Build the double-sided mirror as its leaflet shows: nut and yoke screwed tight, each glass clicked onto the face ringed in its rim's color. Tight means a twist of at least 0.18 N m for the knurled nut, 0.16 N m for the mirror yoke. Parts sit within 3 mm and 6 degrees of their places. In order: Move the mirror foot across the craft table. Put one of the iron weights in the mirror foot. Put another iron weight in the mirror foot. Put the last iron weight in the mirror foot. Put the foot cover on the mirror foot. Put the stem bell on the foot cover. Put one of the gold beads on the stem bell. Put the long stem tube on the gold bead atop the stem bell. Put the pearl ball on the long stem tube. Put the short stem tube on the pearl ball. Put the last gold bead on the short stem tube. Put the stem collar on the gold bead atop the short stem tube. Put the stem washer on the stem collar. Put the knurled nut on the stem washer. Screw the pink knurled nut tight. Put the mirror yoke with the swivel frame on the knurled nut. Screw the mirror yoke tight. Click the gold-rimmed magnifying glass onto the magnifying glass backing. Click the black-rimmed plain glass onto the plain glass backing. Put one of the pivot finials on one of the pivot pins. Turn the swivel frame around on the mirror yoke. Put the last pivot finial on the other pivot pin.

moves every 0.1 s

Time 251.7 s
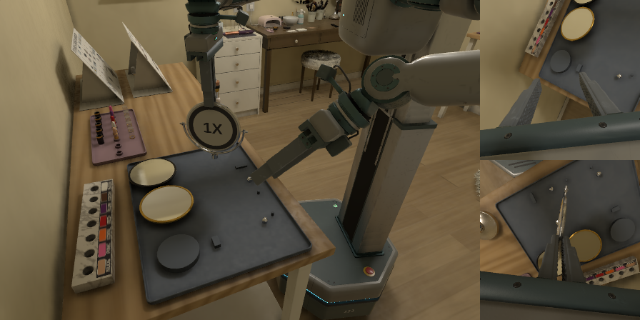C535 R482580430501600500481500402007e492524515 L512592369432573506550540577070e630516329

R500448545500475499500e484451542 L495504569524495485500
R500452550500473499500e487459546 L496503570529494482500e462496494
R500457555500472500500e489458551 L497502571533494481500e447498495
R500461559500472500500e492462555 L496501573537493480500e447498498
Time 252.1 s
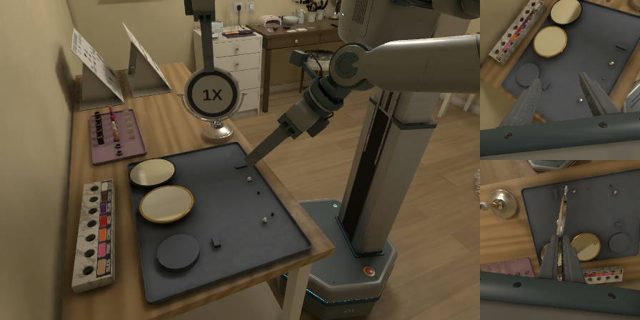C535 R481564446501600500511500401007e486509530 L510594391445580525548506587070e614516326

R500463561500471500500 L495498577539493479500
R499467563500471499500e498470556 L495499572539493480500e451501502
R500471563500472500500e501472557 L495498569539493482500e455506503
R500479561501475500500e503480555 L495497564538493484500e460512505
